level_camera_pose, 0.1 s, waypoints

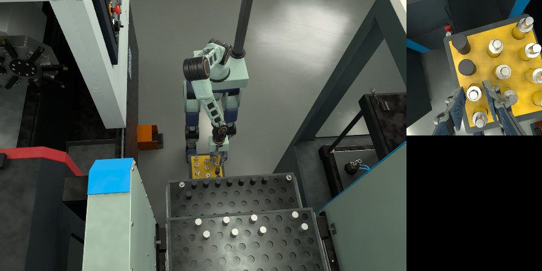R 138 1666 718, 2 97 -26, -100 0 -8, 34. Base. Camera 1723, 3 88 47, 100 -4 0
R535917429502597474400500492034 B500500500

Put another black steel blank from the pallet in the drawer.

R535915429503596474400501492034
